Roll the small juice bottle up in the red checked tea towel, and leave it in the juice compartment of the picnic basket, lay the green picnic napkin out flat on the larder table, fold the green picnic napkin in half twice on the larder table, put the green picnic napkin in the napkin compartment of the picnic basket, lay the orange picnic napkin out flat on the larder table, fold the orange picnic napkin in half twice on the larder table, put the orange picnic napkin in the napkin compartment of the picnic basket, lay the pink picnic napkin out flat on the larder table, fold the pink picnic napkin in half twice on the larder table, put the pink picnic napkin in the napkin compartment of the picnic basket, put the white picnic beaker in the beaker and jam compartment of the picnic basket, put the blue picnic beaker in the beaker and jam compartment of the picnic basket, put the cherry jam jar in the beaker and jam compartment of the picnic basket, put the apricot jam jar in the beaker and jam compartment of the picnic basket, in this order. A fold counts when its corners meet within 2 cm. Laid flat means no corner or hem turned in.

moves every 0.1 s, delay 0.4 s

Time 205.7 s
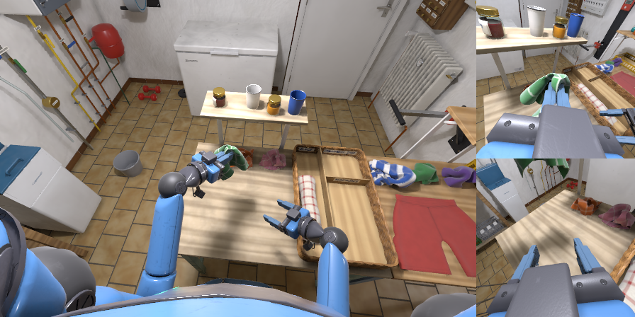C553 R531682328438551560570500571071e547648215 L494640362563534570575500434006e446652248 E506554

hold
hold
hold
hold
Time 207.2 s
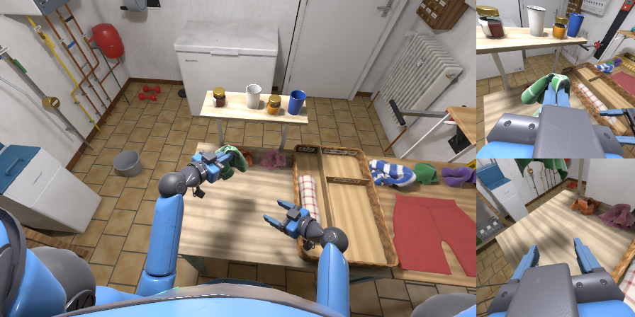C553 R531682328438551560570500571071e547648215 L494640362563534570575500434006e446652248 E506554

hold
hold
hold
hold
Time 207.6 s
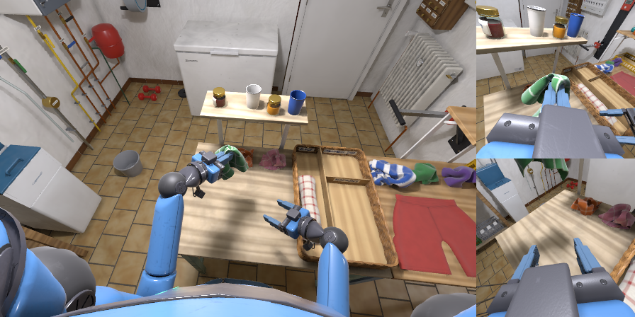C553 R531682328438551560570500571071e547648215 L494640362563534570575500434006e446652248 E506554

hold
hold
hold
hold
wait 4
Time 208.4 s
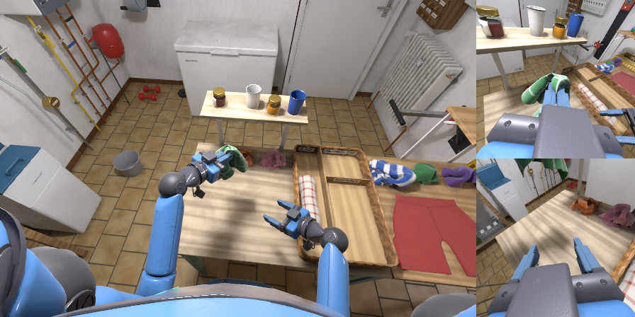C553 R531682328438551560570500571071e547648215 L494640362563534570575500434006e446652248 E506554

hold
hold
hold
hold
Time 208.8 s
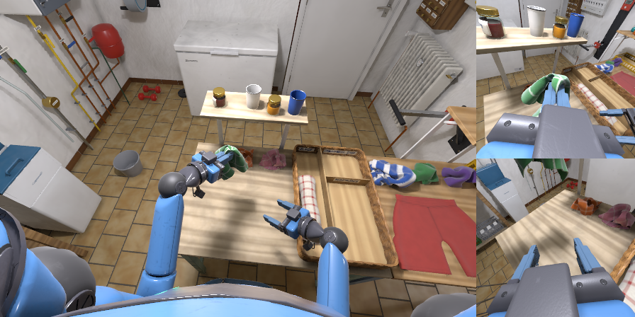C553 R531682328438551560570500571071e547648215 L494640362563534570575500434006e446652248 E506554

hold
hold
hold
R499499501500500501491
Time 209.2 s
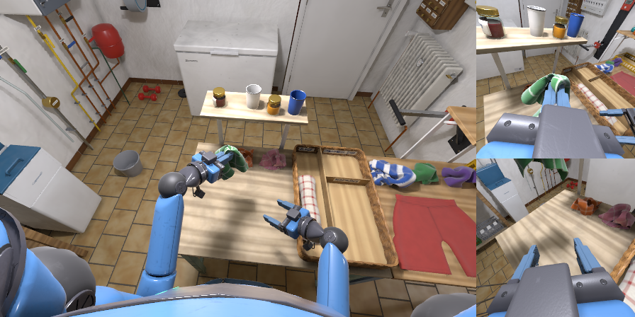C553 R531682328438551560570500571071e547648215 L494640362563534570575500434006e446652248 E506554

R498499501501500501500
R495498503502499503500
R491496505504498505500
R486493508506496508500
R481491510507495510491
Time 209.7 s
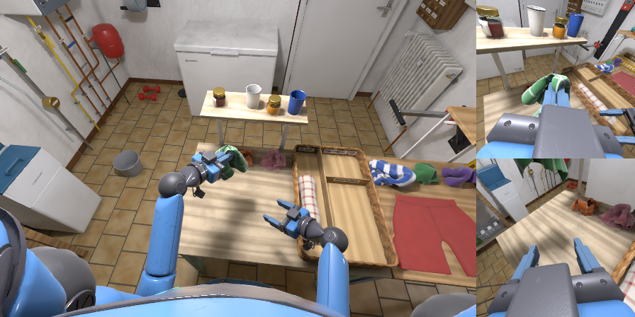C553 R531682329438550560570501571071e547648216 L494640362563534570575500434006e446652248 E506554

R479490513508495511500
R479491513508495512491
R479490512508494512500
R479490510508494512491
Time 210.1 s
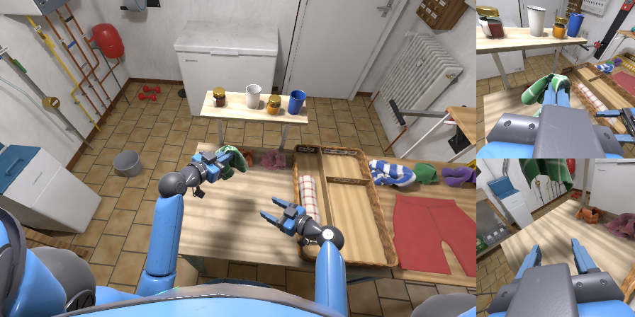C553 R526679332431539561567502575055e548649217 L494640362563534570575500434006e446652248 E506554

R478490511509494513500
R478489511509494513500
R478488511509495512500
R479489510508495512500
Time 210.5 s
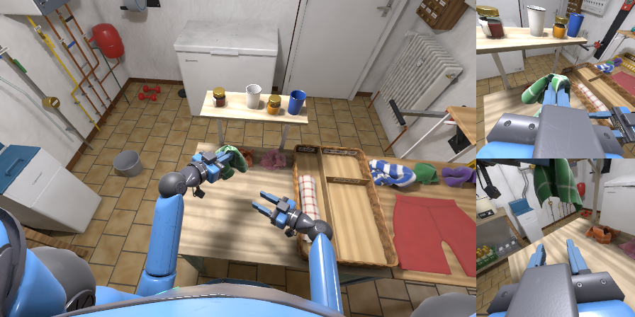C553 R516675337421519558560503580037e551651224 L494640362563534570575500434006e446652248 E506554

R480490509508495512500
R482491509508495511500
R486493507506496508500
R489495505504497506500
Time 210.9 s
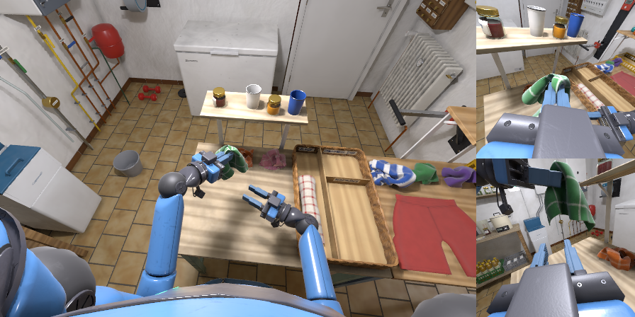C553 R506670342415495552552503585034e554652233 L494640362563534570575500434006e446652248 E506554

R493497502502498504500
R497498501501499501500
hold
hold
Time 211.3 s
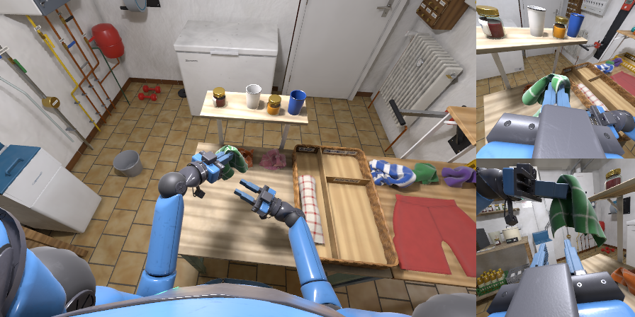C553 R499667346414477545546501589034e554653243 L494640362563534570575500434006e446652248 E506554

hold
hold
hold
hold
R500500500
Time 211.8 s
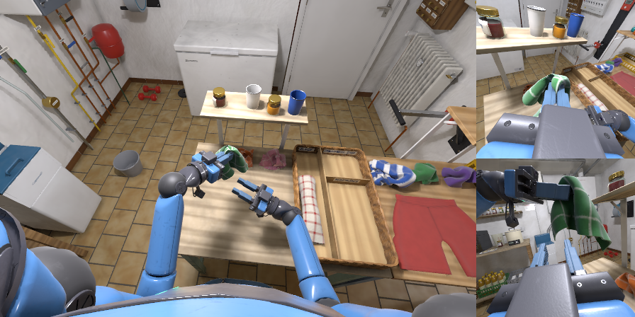C553 R498666346413475543545500590034e554653246 L494640362563534570575500433006e446652248 E506554

hold
hold
hold
hold
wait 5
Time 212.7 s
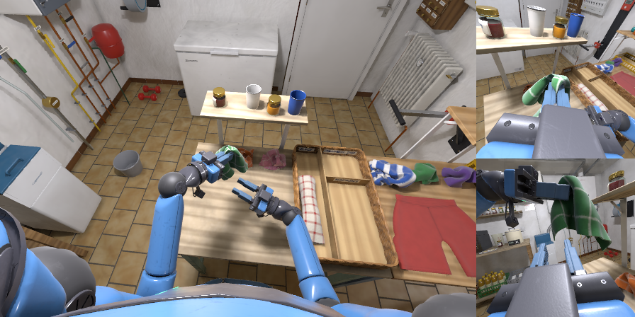C553 R498666346413475543545500590034e554653246 L494640362563534570575500434006e446652248 E506554

hold
hold
hold
hold
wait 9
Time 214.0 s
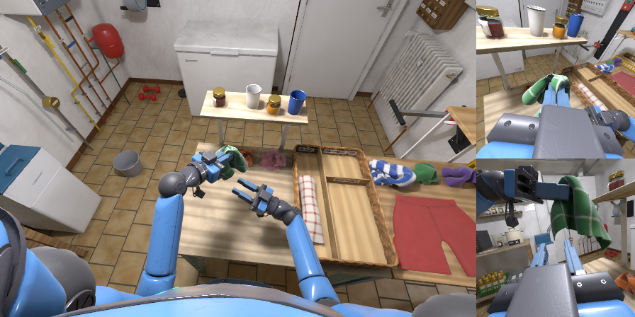C553 R498666346413475543545500590034e554653246 L494640362563534570575500434006e446652248 E506554

hold
hold
hold
hold
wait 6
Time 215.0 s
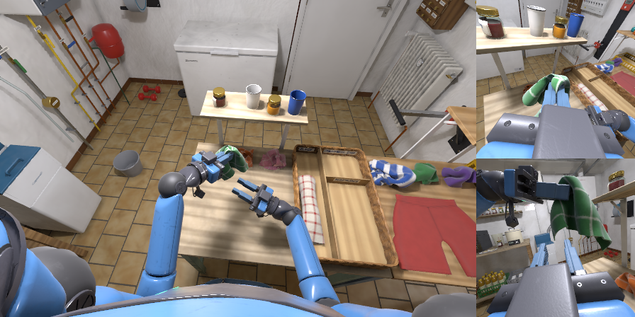C553 R498666346413475543545500590034e554653246 L494640362563534570575500434006e446652248 E506554

hold
hold
hold
hold
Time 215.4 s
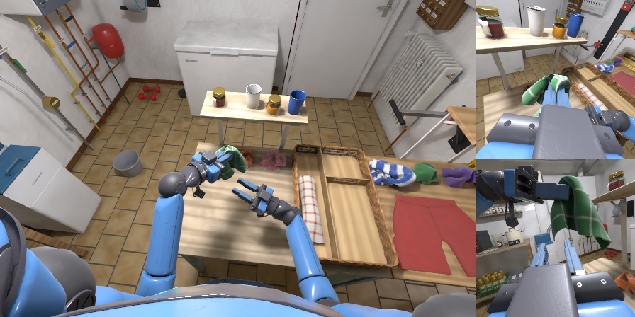C553 R498666346413475543545500590034e554653246 L494640362563534570575500434006e446652248 E506554

hold
hold
hold
hold
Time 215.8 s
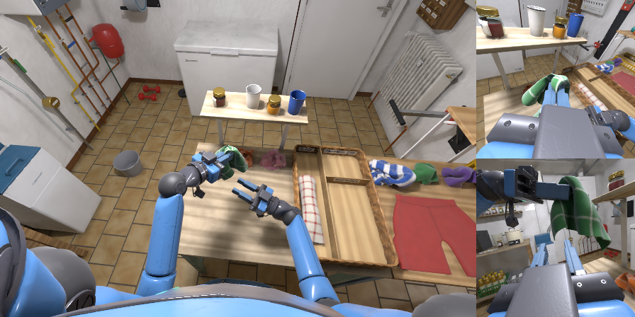C553 R498666346413475543545500590034e554653246 L494640362563534570575500434006e446652248 E506554

hold
hold
hold
hold
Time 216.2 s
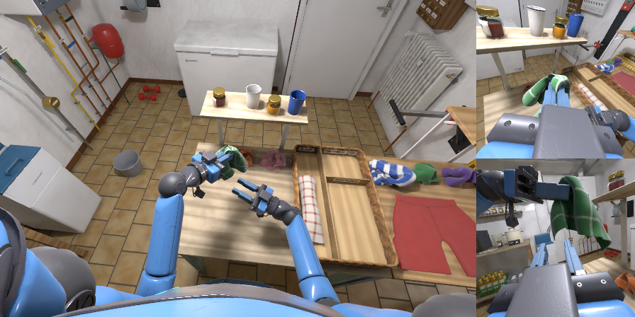C553 R498666346413475543545500590034e554653246 L494640362563534570575500434006e446652248 E506554

hold
hold
hold
hold
hold
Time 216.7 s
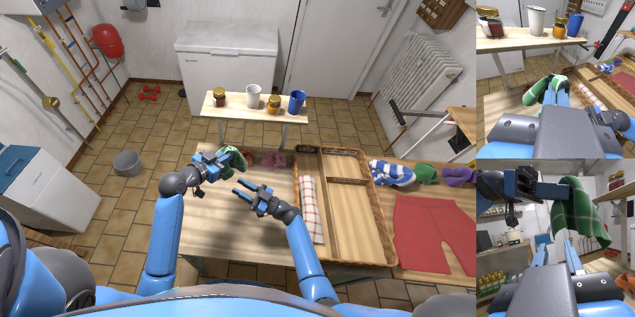C553 R498666346413475543545500590034e554653246 L494640362563534570575500434006e446652248 E506554

hold
hold
hold
hold
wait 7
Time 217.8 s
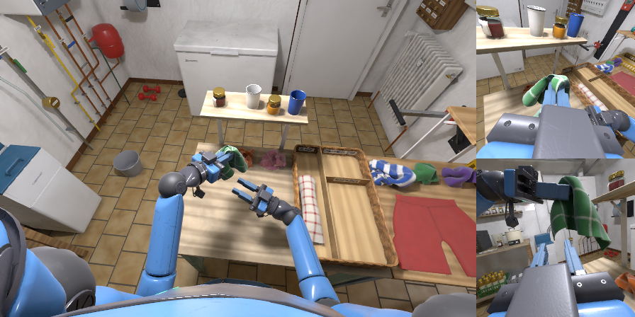C553 R498666346413475543545500590034e554653246 L494640362563534570575500434006e446652248 E506554

hold
hold
hold
hold
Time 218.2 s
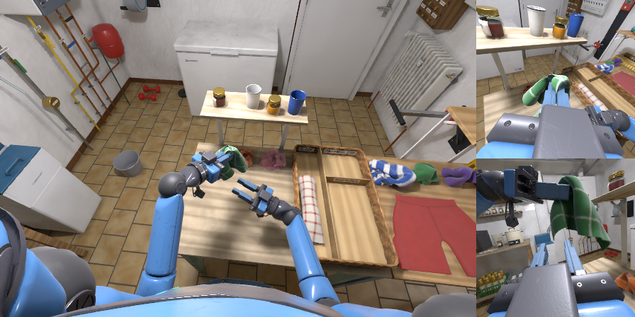C553 R498666346413475543545500590034e554653246 L494640362563534570575500434006e446652248 E506554

hold
hold
hold
hold
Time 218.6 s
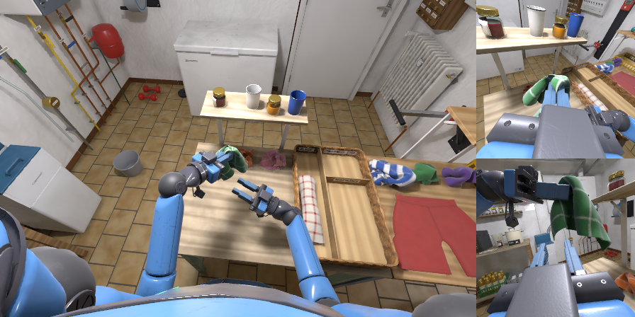C553 R498666346413475543545500590034e554653246 L494640362563534570575500433006e446652248 E506554

hold
hold
hold
hold
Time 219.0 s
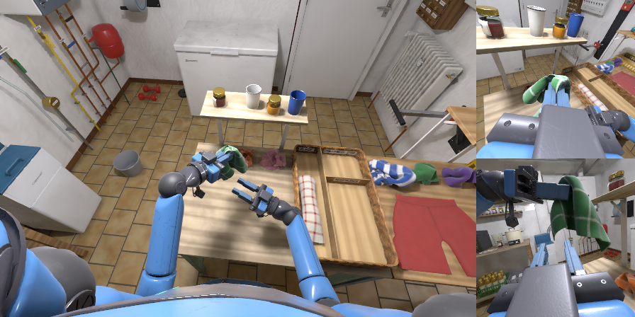C553 R498666346413475543545500590034e554653246 L494640362563534570575500434006e446652248 E506554

R499499500
R496498502
R494497503
R491496504
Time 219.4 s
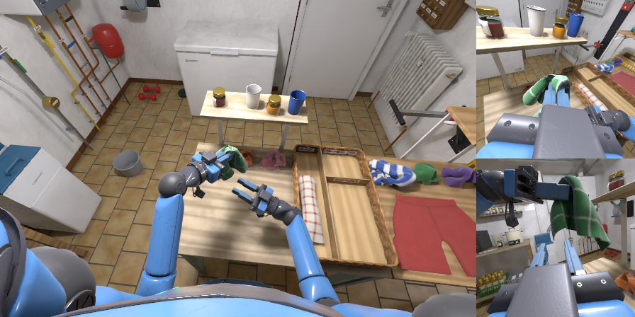C553 R498666346413475543545500590034e554653246 L494640362563534570575500434006e446652248 E506554

R488494506
R486493506
R486493506
R486494505
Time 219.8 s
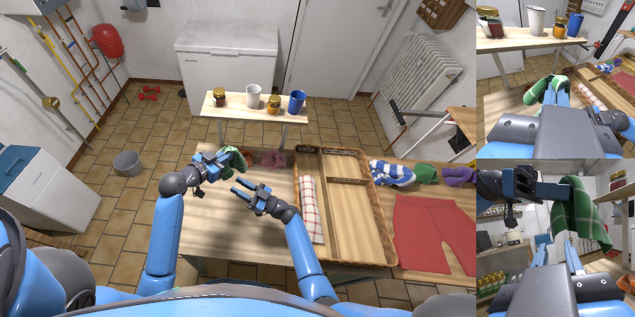C553 R496665347413475543545500590034e554653247 L494640362563534570575500434006e446652248 E506554

R486494505
R489494505
R492495503
R495497501
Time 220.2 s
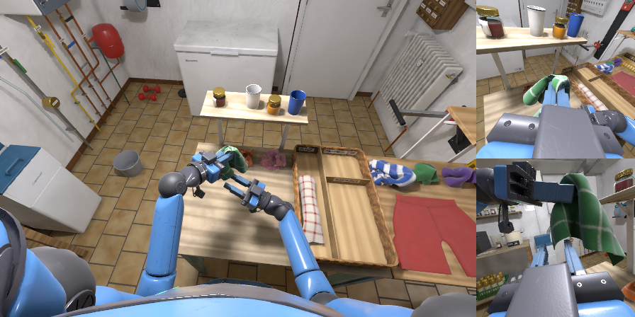C553 R490662350413475543545500590034e553652250 L494640362563534570575500434006e446652248 E506554

R498499501
hold
hold
hold
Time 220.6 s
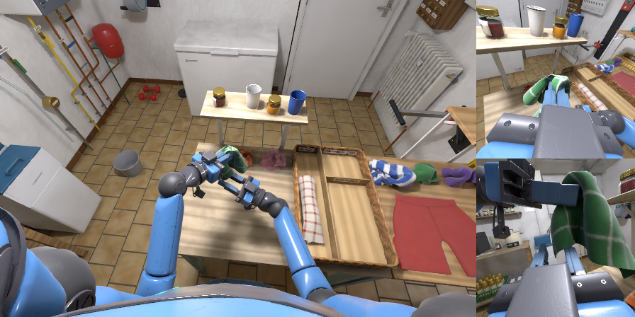C553 R485660352413475543545500590034e553652252 L494640362563534570575500433006e446652248 E506554

hold
hold
hold
R500500500500500500491
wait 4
R500499499500500500491
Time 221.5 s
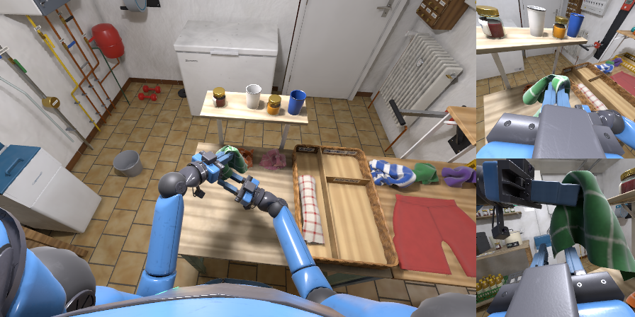C553 R485660352413475543545500590034e552652252 L494640362563534570575500434006e446652248 E506554

hold
R500500500500500500493
hold
R500500500500500500497
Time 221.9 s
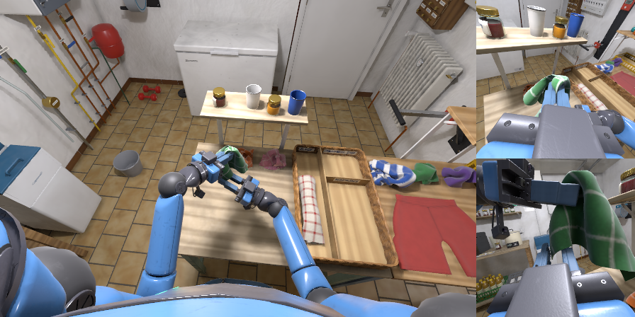C553 R485660352413475543545500590025e552652252 L494640362563534570575500434006e446652248 E506554

hold
R500500500500500500497
hold
hold
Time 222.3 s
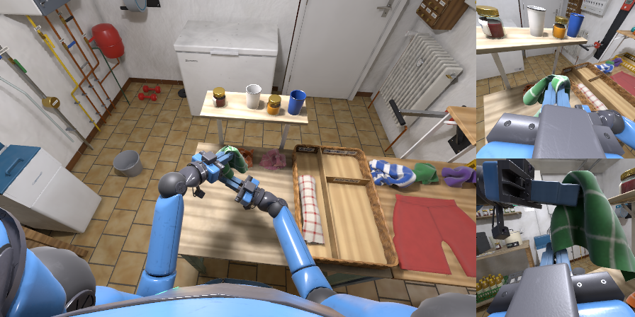C553 R485660352413475543545500590009e552652252 L494640362563534570575500434006e446652248 E506554

hold
R500499499
hold
hold
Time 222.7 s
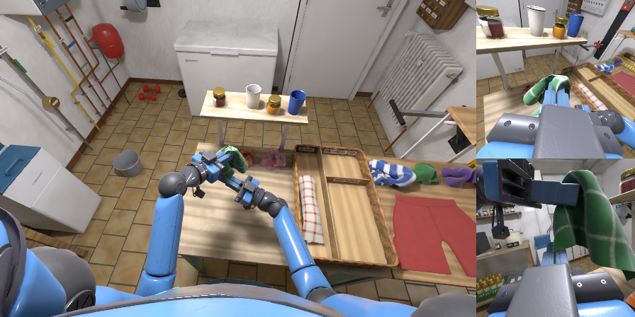C553 R485660352413475543545500590006e552652252 L494640362563534570575500434006e446652248 E506554

hold
hold
hold
hold
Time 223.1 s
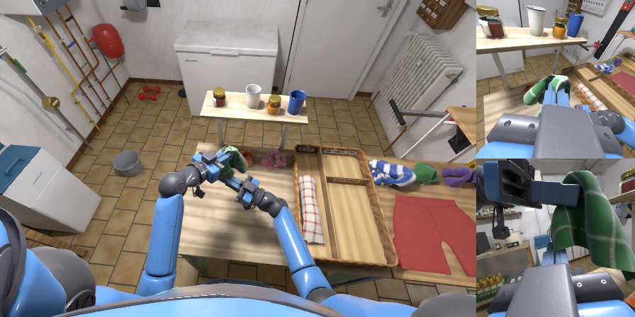C553 R485660352413475543545500590006e552652252 L494640362563534570575500434006e446652248 E506554

hold
hold
hold
hold
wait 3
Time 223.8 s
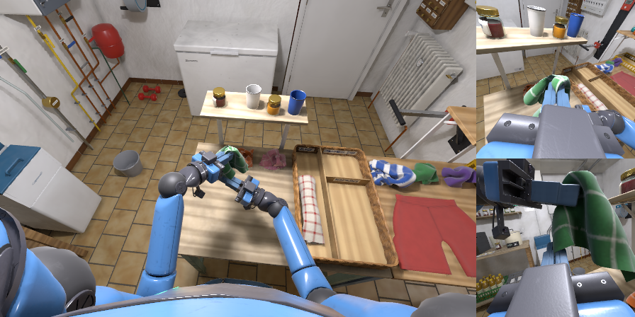C553 R485660352413475543545500590006e552652252 L494640362563534570575500434006e446652248 E506554

hold
hold
hold
hold
hold
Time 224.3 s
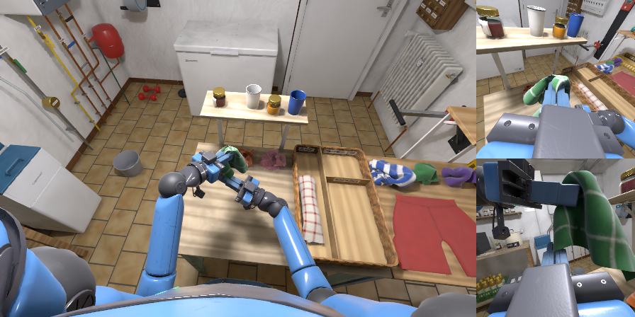C553 R485660352413475543544501590006e552652252 L494640362563534570575500434006e446652248 E506554

hold
hold
hold
hold
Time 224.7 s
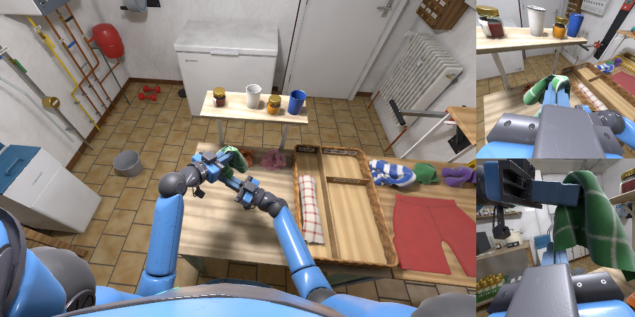C553 R485660352413475543545500590006e553652252 L494640362563534570575500434006e446652248 E506554

hold
L499500499
R500499500500500500500 L498501499
R501499499498500497500 L496503499500502500500
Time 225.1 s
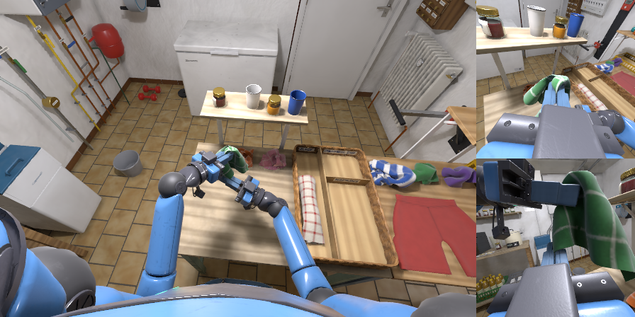C553 R485660352413475543544500590006e552652252 L494640362563534570575500434006e446652248 E506554

R502498499497499494500 L493505497500503500500
R503497499496499491500 L491507494500505500500
R503495498495499488500 L489509493500507500500
R503494498494498486500 L486511493500507500500
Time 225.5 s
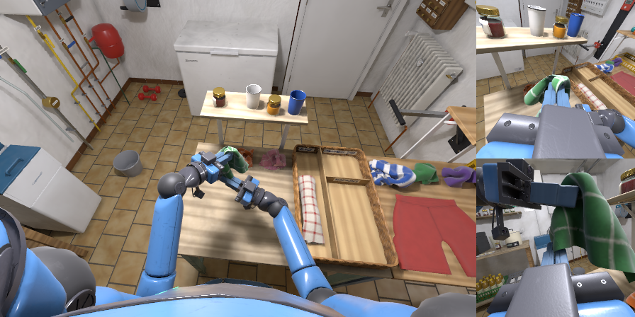C553 R485660352413477543544501590006e553652251 L493641362563534570574500433006e446652248 E506554

R504494499493498486500 L485512492500508500500
R504494500493498486500 L485512493500508500500
R504494500494498486500 L486512495500507500500
R504492500495498486500 L487514496500508500500
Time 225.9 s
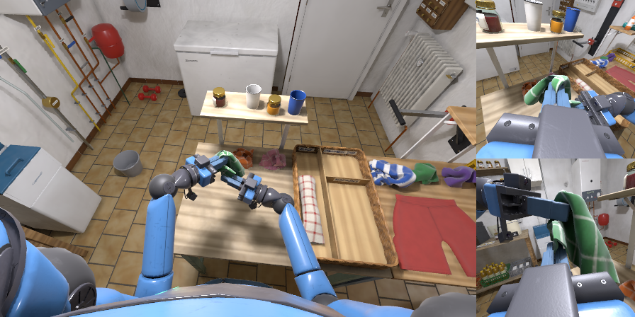C553 R486658352410492543543500590006e553652249 L489644359569533564568500427006e447652247 E506554

R505491499494498486500 L487515496500508501500
R505491499494498486500 L488514496500507501500
R505491499495498488500 L489513497499507500500
R505490500497498491500 L489513497499506501500
